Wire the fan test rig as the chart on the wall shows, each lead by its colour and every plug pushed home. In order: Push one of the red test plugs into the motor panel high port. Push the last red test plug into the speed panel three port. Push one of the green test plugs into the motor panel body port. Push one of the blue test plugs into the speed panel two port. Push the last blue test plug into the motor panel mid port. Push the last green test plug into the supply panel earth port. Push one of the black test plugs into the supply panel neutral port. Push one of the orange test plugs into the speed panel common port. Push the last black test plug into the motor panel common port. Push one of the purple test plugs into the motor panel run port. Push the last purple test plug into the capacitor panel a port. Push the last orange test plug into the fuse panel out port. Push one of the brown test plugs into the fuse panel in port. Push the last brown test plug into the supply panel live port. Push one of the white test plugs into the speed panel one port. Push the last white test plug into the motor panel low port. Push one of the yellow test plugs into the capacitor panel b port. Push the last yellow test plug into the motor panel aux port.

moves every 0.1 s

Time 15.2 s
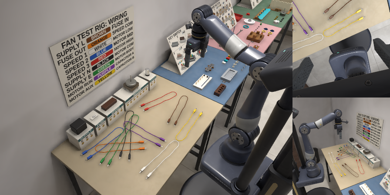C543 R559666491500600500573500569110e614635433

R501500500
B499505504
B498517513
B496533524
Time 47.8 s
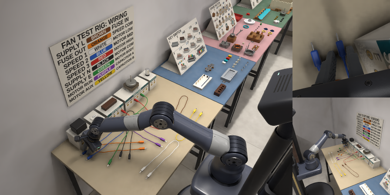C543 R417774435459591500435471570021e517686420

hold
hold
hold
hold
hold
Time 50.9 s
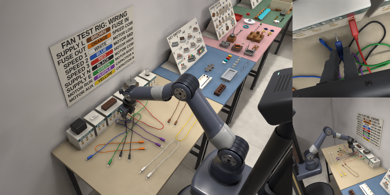C543 R466764491475595519561500579011e541664439

R498502502
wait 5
R501499499
hold
hold
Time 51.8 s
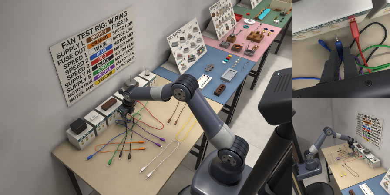C543 R466764491475595520561500579011e541665440

hold
R498499502
R496499505
R496500505
R496500505
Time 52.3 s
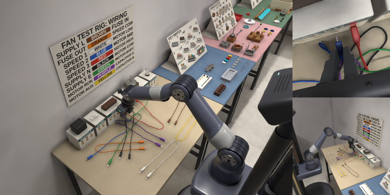C543 R464764492475595520561500579011e540666441

R495499505
R493498505
R492498506
R492498506
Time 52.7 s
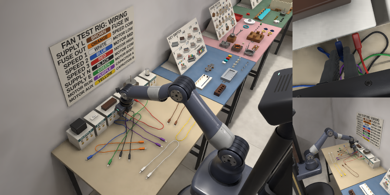C543 R462764494476595519561500579011e538669442

R493499505
hold
R499499501
R501499499
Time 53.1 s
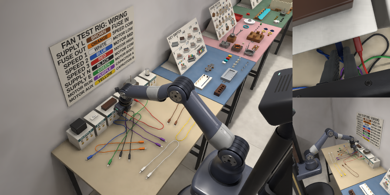C543 R461764495476595519561500579011e537670442

R502499498
hold
hold
R502499499499500500515
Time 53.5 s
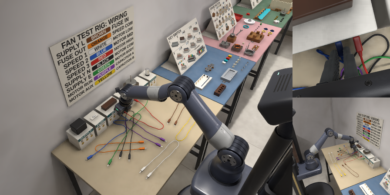C543 R461764495475595520561500579011e538669442

hold
R501498499500500500500
hold
R501497499
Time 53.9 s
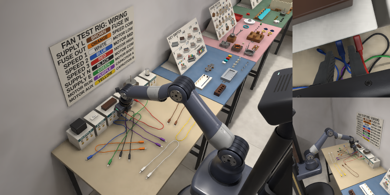C543 R461764494475595519561500579026e538669442

R502487494
R500476485500497500500
R490474467500486501500
R479480450500474501500
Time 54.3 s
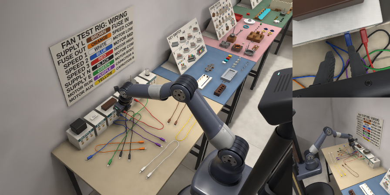C543 R459757487473595517554500584026e540664437

R469489441501467501500
R466498441501466501500
R466501441500465502500
R467501442499464502500
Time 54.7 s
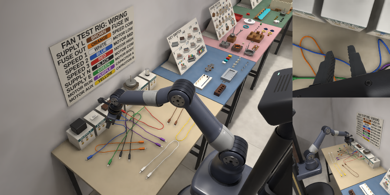C543 R445754461466594502506499600026e536664429

R468501443499464502500
R468503442499464502500
R470509444499465502500
R473517449499468502500
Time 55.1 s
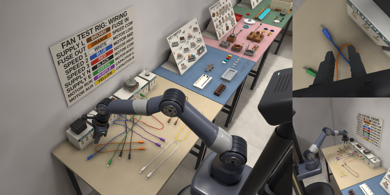C543 R431756436468593484454500589026e526673424

R482523466499476501500
R491524484499486501500
R498515495499494501500
hold
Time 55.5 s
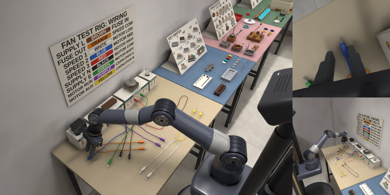C543 R425766426473593475433500574026e519683422

hold
R501499501
R500501501
R500510501
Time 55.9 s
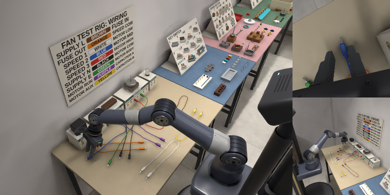C543 R425766427472593475433500575026e519684422

R499519502500499500500
R500523503
R501519502
R502511501
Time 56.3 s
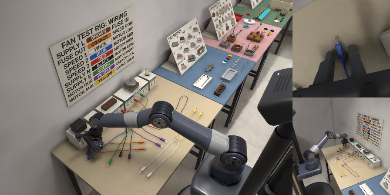C543 R424775427473593475433500574026e517689423

hold
hold
R501499500500500500474
hold
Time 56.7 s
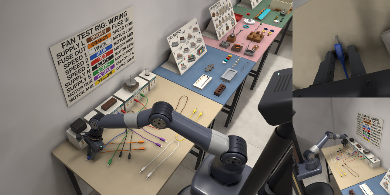C543 R424776427473593475433500574026e516689423

hold
hold
hold
hold
R501497500
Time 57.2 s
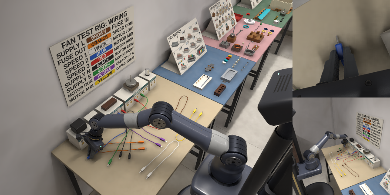C543 R424776428473593475433500574011e516689423

R502486502
R503474504
R506469507
R507473508
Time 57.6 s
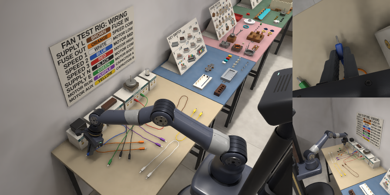C543 R425769429472593475433500574011e519684424

R505483505
hold
R501498501
hold
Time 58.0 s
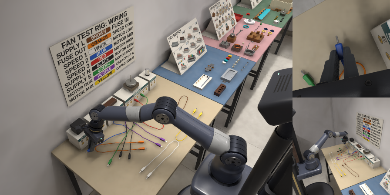C543 R426763430473593475433500574011e520682424

hold
hold
R510497510500505501500
R520495522500510501500
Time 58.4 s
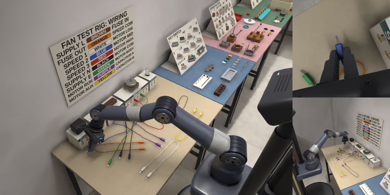C543 R428763432472593475435500576011e521680424

R530492535500517500500
R537491545500522499500
R540489550500525500500
R540490550500525500500
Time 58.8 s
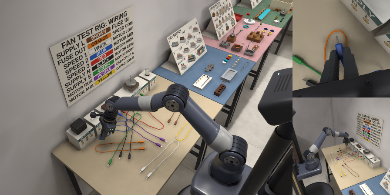C543 R442760450465592485460500592011e533668430

R542491551500525500500
R542493550501525499500
R544494551501525499500
R543495550500525500500
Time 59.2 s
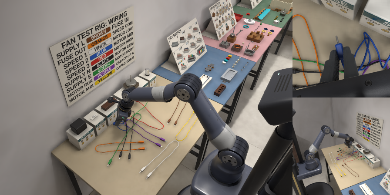C543 R460757472462593499497500600011e544659435

R543496552500526500500
R542498551500525500500
R542502552501525500500
R539506550501524500500
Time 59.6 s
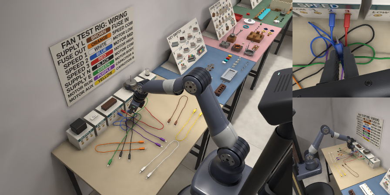C543 R478756495464592513535500594011e553656441

R528513550500523500500
R515519548500520499500
R502520537501513499500
R494517521501506500500
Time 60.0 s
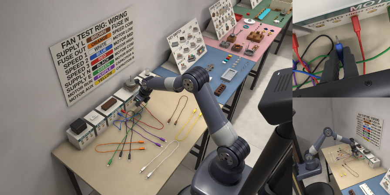C543 R486763514470593522560500580011e552662450

R494510509
R498502502
hold
hold
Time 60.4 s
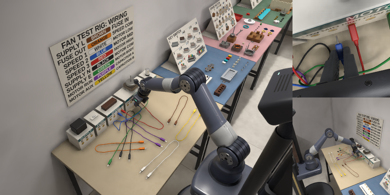C543 R484766517470592523561500579011e550665452

R497500500
R494499502
R494499502
R494499503
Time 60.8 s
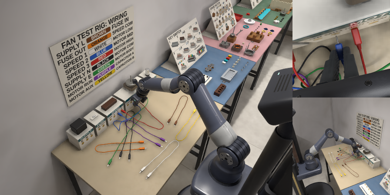C543 R482766517470593523561500579011e549666452

R494499504
R494499505
R492500506
R492500506
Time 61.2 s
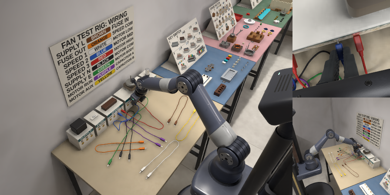C543 R480766519471593523561500579011e548669454

R493500505
hold
R498500500
R501500498
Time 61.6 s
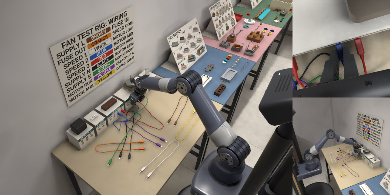C543 R479766520471593523561500579011e547669454

hold
R501499498
R501499498
hold
R501499498500500500515
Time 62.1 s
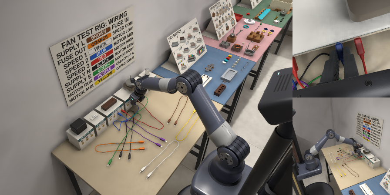C543 R479766520470592524562500579011e547669454

hold
hold
hold
R501497499
